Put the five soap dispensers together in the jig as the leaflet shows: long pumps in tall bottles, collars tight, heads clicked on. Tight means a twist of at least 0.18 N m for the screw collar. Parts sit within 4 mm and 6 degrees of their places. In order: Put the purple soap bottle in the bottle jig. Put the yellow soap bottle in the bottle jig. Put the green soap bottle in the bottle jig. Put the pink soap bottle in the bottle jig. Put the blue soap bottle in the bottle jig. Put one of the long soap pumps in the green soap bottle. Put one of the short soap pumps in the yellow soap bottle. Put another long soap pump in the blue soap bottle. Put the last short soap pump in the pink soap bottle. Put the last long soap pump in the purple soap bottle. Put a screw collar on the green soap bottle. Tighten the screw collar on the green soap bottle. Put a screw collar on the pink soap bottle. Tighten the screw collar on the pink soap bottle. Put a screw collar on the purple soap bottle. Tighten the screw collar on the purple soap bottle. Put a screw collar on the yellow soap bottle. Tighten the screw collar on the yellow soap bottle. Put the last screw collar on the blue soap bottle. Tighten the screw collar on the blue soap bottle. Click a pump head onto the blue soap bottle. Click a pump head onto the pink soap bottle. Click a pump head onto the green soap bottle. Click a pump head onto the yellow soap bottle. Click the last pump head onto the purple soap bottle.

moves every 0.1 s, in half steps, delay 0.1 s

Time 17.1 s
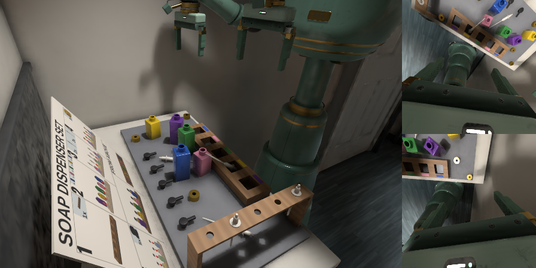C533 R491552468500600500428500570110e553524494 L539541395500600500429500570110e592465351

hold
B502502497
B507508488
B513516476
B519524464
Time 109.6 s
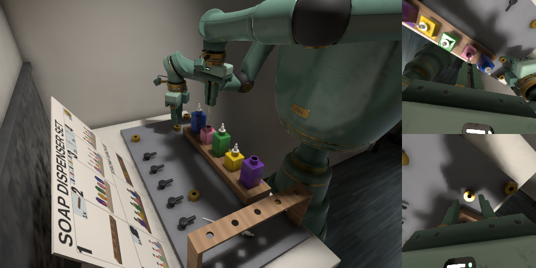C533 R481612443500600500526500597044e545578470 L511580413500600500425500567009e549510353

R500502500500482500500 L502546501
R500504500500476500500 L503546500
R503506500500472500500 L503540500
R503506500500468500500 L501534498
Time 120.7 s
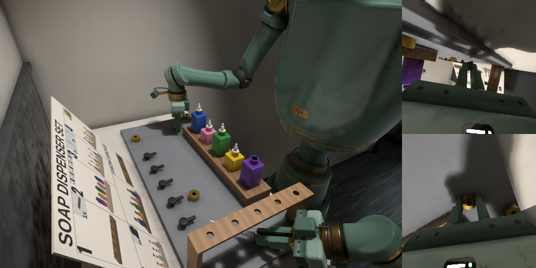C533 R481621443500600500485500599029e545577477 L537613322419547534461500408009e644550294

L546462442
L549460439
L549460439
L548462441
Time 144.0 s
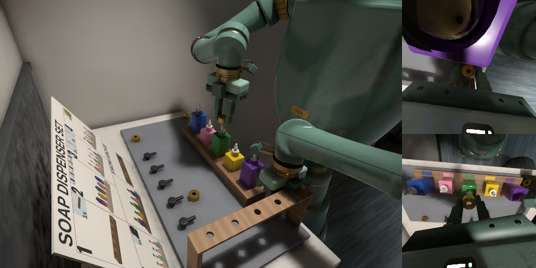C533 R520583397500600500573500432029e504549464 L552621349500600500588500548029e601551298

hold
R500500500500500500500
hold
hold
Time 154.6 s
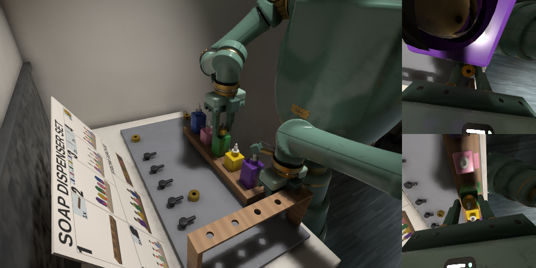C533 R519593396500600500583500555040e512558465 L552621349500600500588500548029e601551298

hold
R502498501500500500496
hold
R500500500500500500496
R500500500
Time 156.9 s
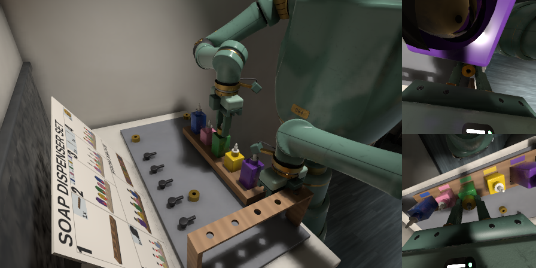C533 R520594397500600500528500404029e506550467 L552621349500600500588500548029e601551298

R498500499500566500500
hold
hold
hold
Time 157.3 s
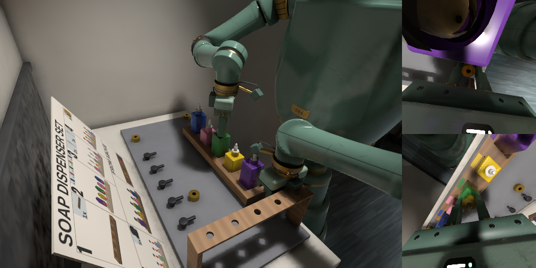C533 R520594397500600501480501402029e504548466 L552621349500600500588500548029e601551298

R500500500499544502500e502502501
R500500500499588502500
R500500500499606502500
R500500500499608502500e494490500
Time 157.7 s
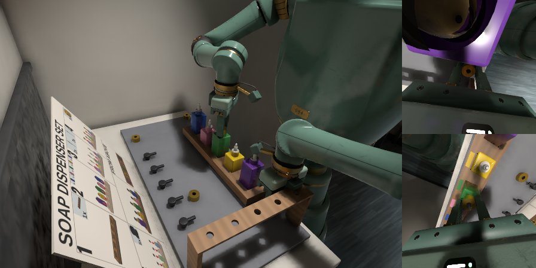C533 R520594397500600500443500418029e503547466 L552621349500600500588500548029e601551298

R498500499500608500500
R498500499500600500500
R500500500499566502500
hold
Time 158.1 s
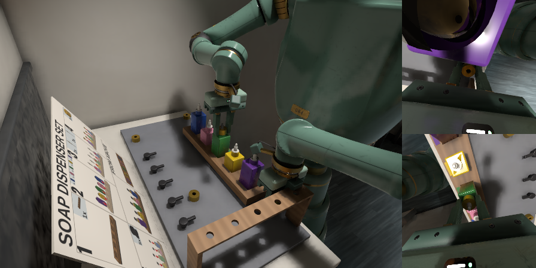C533 R520594396500600501403501476029e502544466 L552621349500600500588500548029e601551298

hold
hold
R500500500500544500500e500500500
R500500500500588500500
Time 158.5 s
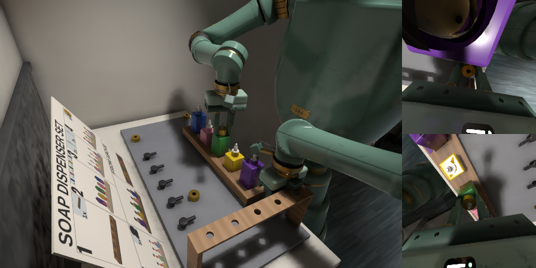C533 R520594396500600500401500484029e502544466 L552621349500600500588500548029e601551298

R500500500500606500500
R500500500499606502500e496492499
R500500500499608502500
R500500500500600500500
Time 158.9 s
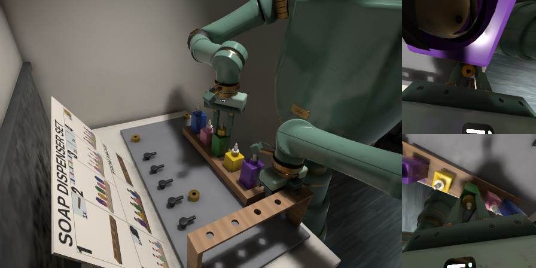C533 R520594396500600500418500557029e501542466 L552621349500600500588500548029e601551298

R500498500500564500500
R500498500500524500500
hold
hold
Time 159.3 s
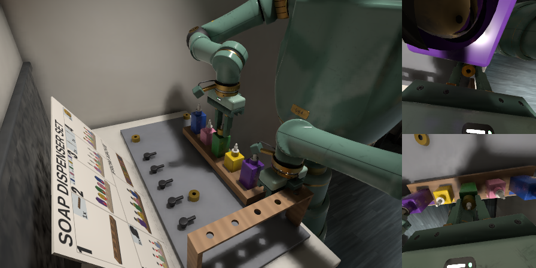C533 R520594396500600500445500583029e500541466 L552621349500600500588500548029e601551298

R500500500500544500500
R500500500500588500500e498496499
R500500500500606500500
R500500500500600503500
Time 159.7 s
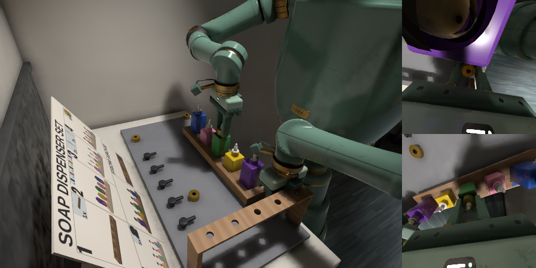C533 R519594396501600500482500598029e499540466 L552621349500600500588500548029e601551298

R500500500499566502500
R500500500500526500500
hold
hold
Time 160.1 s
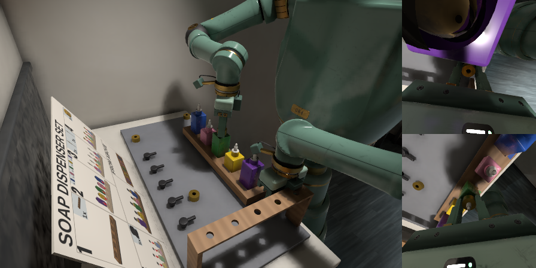C533 R519594396500600500521500598029e499539466 L552621349500600500588500548029e601551298

R500500500500498500514
R500500500500500500511
hold
hold
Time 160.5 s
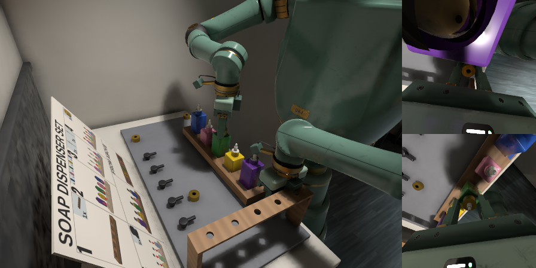C533 R519594396500600500521500598040e499539466 L552621349500600500588500548029e601551298

R502498501499492502500
R502498501500456500500e504510501
R500498500500416500500
R501500498500396500500
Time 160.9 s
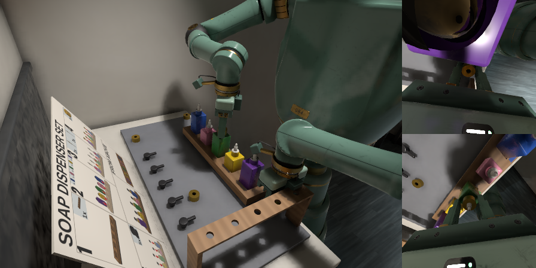C533 R519594396500600500500500600040e499540466 L552621349500600500588500548029e601551298

R500500500500392500500
R502500501500392500500e509514502
R502500501500392500500
R502498501500392500500
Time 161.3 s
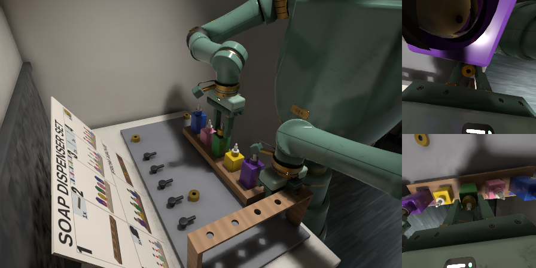C533 R520594396500600500429500571040e501542466 L552621349500600500588500548029e601551298

R500500500500392500500
R500500500500392500500e509514502
R500498500500394500500
R502498501500394500500
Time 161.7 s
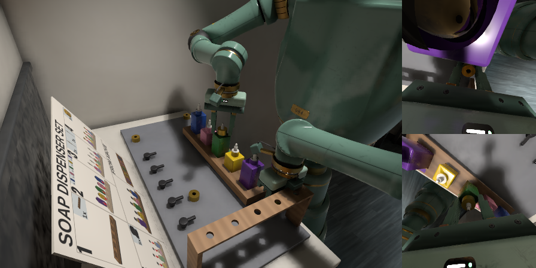C533 R520594396500600500400500499040e502545467 L552621349500600500588500548029e601550298

R500500500499392502500e507514501
R500500500500392500500
R502500501500392500500e510514501
R503498500500392500500
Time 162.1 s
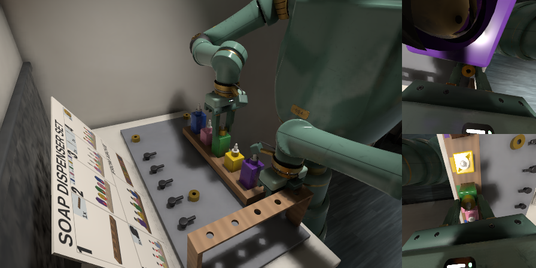C533 R520594396500600500423500437040e503546467 L552621349500600500588500548029e601551298

R503498500499392502500
R500500500499392502500e510516501
R500500500500392500500
R500500500500392500500e511516499
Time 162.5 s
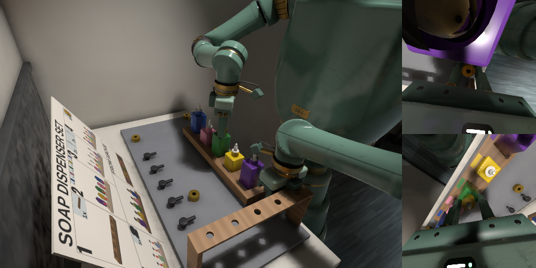C533 R520594397500600500501500400040e505550467 L552621349500600500588500548029e601551298

R500498500500394500500
R502498501500394500500
R502500501499392502500e513516500
R500500500499392502500
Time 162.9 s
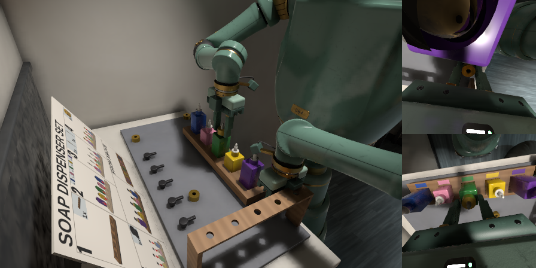C533 R520594397500600500571500430040e507552467 L552621349500600500588500548029e601551298

R500500500500400500500e514518499
R500500500500438500500
R502500501500476500500
hold
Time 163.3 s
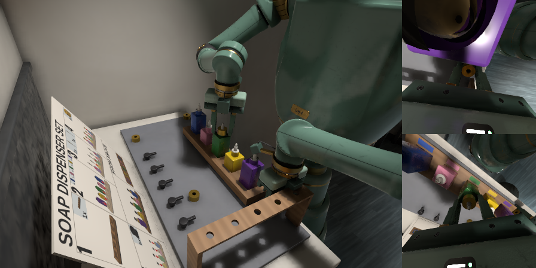C533 R520594397500600500598500480040e509555466 L552621349500600500588500548029e601551298

hold
R500498500500502500496
hold
R500500500500500500496
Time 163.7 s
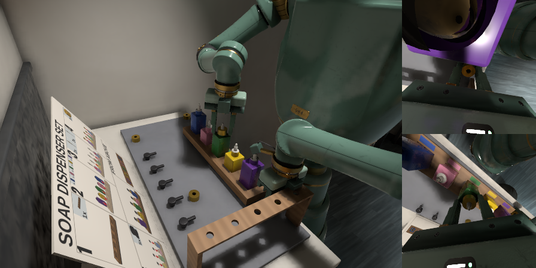C533 R520594397500600500598500480036e509555466 L552621349500600500588500548029e601551298

hold
R500500500500500500496
hold
R500498500500500500496
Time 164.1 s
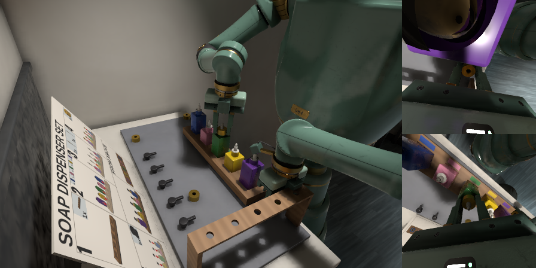C533 R520594397500600500598500480029e509555466 L552621349500600500588500548029e601551298

hold
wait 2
R500500500500544500500
R500500500500588500500
R500500500500606500500e490488502
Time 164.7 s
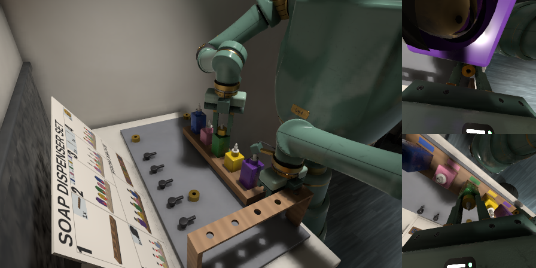C533 R520594397501600500592500460029e508553466 L552621349500600500588500548029e601551298

R500500500499606502500
R502500501502608501500
R500500500500608500500e492488501
R500500500500608500500
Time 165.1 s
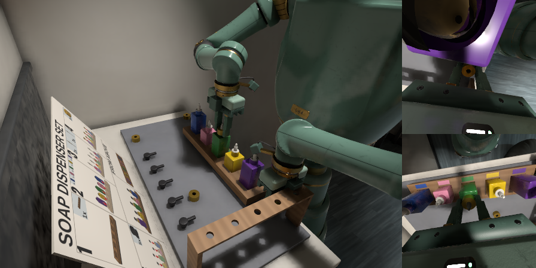C533 R520594397500600500537500407029e506550467 L552621349500600500588500548029e601551298

R501500498500608500500
R501500498500608500500e494490500
R500500500499602502500
R500500500499564502500
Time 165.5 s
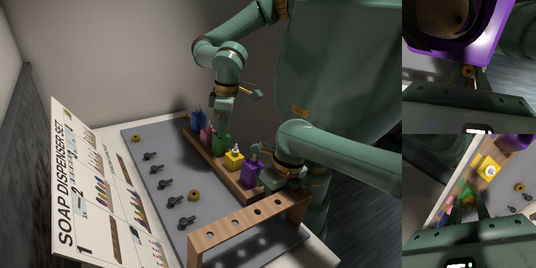C533 R520594397500600501461501408029e504548467 L552621349500600500588500548029e601550298

hold
hold
hold
R501498498500530500500
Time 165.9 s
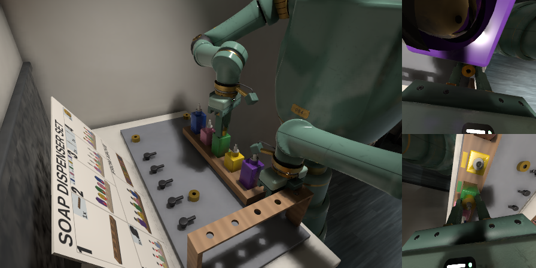C533 R520594397500600500444500417029e504547467 L552621349500600500588500548029e601550298

R501498498499558502500
R500498500499570502500e497498500
R500498500498566499500
R498500499498542499500
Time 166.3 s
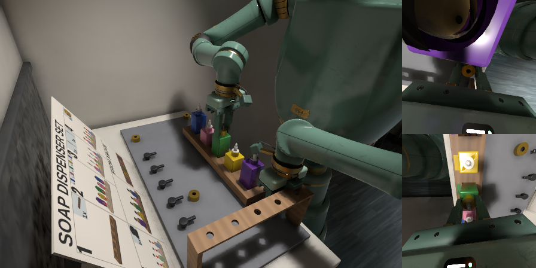C533 R520594396500600500416500445029e503546466 L552621349500600500588500548029e601551298

R498500499499516502500
hold
R500498500
R500498500500504500500
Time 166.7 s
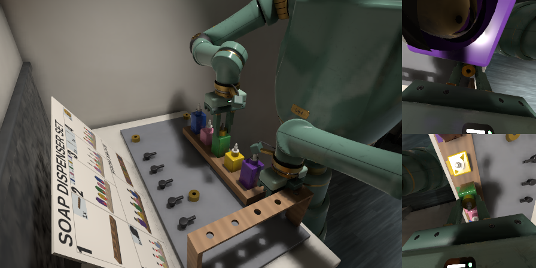C533 R520594396500600500410500456029e503546466 L552621349500600500588500548029e601551298

R500498500500528500500
R500500500499556502500
R500500500499570502500
R500500500500568500500
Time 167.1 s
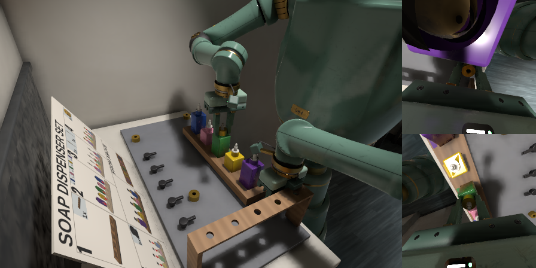C533 R520594396500600500402500482029e502545466 L552621349500600500588500548029e601551298

R500498500500542500500
Re503504500
hold
hold
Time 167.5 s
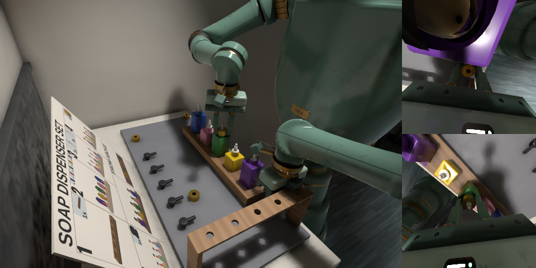C533 R520594396500600500400500507029e502544466 L552621349500600500588500548029e601551298

R500500500500530500500
R500500500500560500500
R500500500500574500500
R500500500500568500500
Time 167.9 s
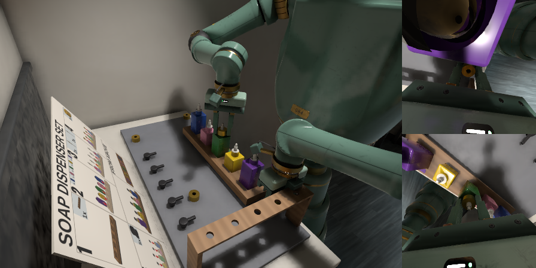C533 R520594396500600500406500533030e501543466 L552621349500600500588500548029e601551298

R500500500500542500500
R500498500500518500500
hold
hold
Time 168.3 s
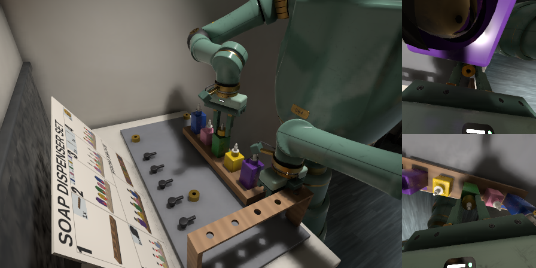C533 R520594396500600500417500556029e501542466 L552621349500600500588500548029e601551298

R500498500500500500492
R500498500500502500500
R502498501500514500500e503504500
R502498501499530502500
R500498500500538500500
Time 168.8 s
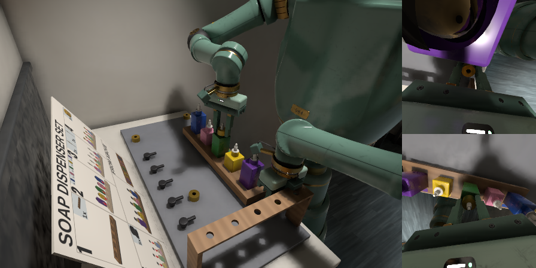C533 R520594396500600500423500563029e501543466 L552621349500600500588500548029e601551298

R500498500500536500500
R500498500500524500500
hold
hold
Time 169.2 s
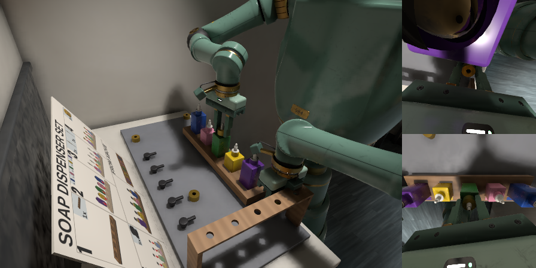C533 R520594396500600500434500575029e500542466 L552621349500600500588500548029e601551298

hold
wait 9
R502500501500502500516
hold
hold
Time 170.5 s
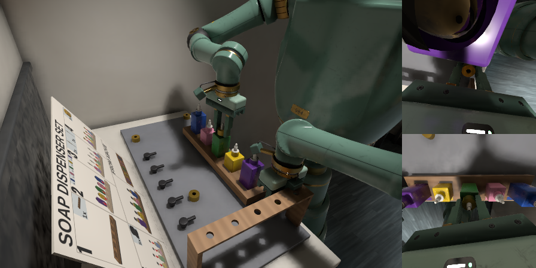C533 R520594396500600500434500576045e500542466 L552621349500600500588500548029e601551298

R500498500
hold
R500494500500498500500
R502486501500494500500
R500474500500490500500
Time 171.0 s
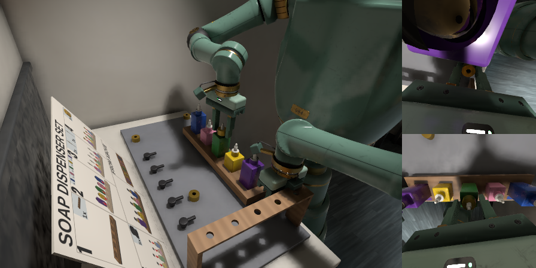C533 R520593396500600500434500575045e500541466 L552621349500600500588500548029e601551298

R500466500500488500500
R500458500500486500500
R502456501500484500500
R502468501502488501500
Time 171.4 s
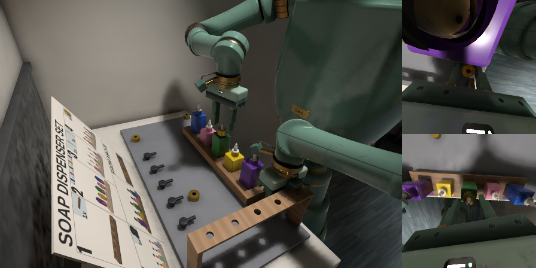C533 R520587396500600500428500570045e498537466 L552621349500600500588500548029e601551298

hold
hold
R500498500
R500498500
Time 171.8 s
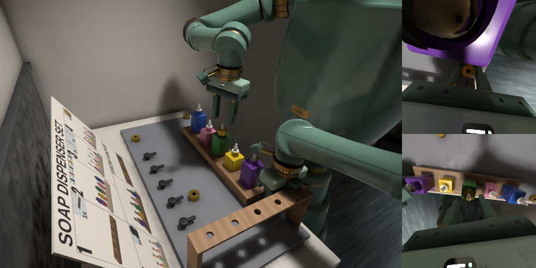C533 R520583396500600500425500566045e497534465 L552621349500600500588500548029e601551298

R493500502500498500500
R483500504500494500500e504510511
R466502506498488499500
R452504507500482500500
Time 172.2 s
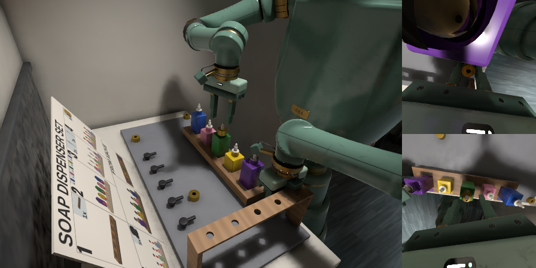C533 R516583397500600500422500562045e497536467 L552621349500600500588500548029e601551298

R436506511500478500500
R424506512500474500500
R416508513500470500500
R410506513499468502500
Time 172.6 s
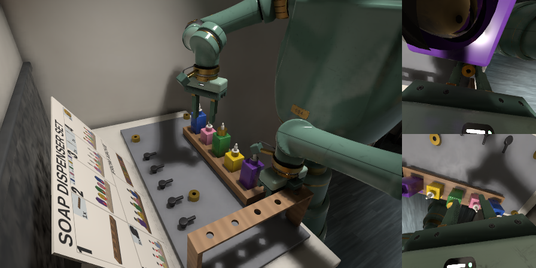C533 R501585399501600500411501546045e498536471 L552621349500600500588500548029e601551298

R410508513499468502500
R412508514502468501500
R415512517502468501500
R418516520499468502500e508514499
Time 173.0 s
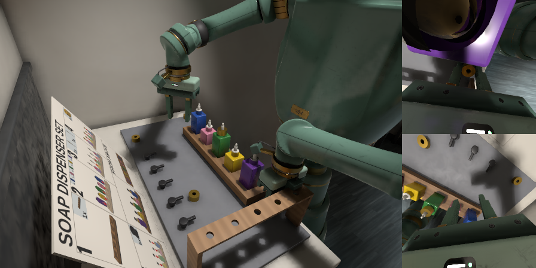C533 R482587402501600500403501524045e498537472 L552621349500600500588500548029e601551298

R423524529499468502500
R431530536500468503500
R432534540500466503500
R431536538499466502500
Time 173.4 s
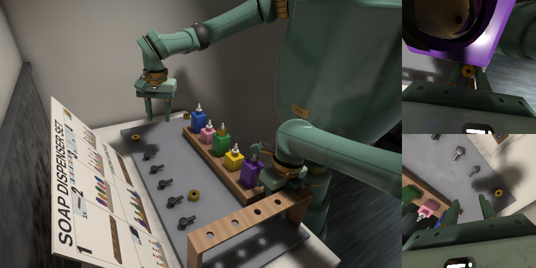C533 R467593409501600500400501501045e500540473 L552621349500600500588500548029e601550298

R431536538499466502500
R434536538500466503500
R438536536500470503500
R444534532500474503500
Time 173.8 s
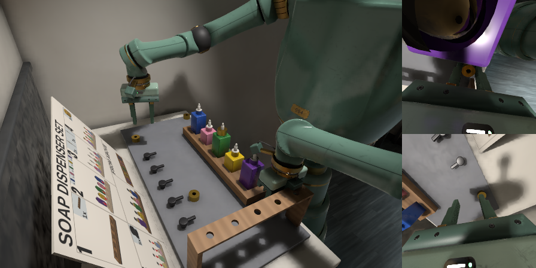C533 R453601417501600500403501477045e501541471 L552621349500600500588500548029e601550298

R457536523499482502500
R473538516500490503500
R488536508500496503500
R495526503
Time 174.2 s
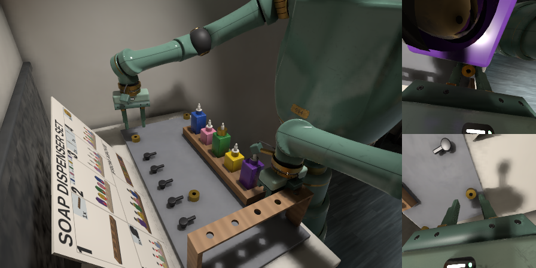C533 R446608421501600500405501468045e501543467 L552621349500600500588500548029e601550298

R496516502
hold
hold
hold
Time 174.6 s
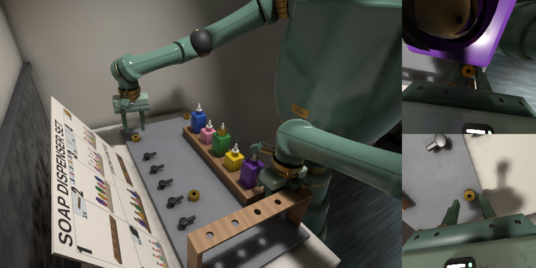C533 R446611421500600500405500468045e501543466 L552621349500600500588500548029e601550298

R502506501
R499516502
R499524502
R499526502
R500528503
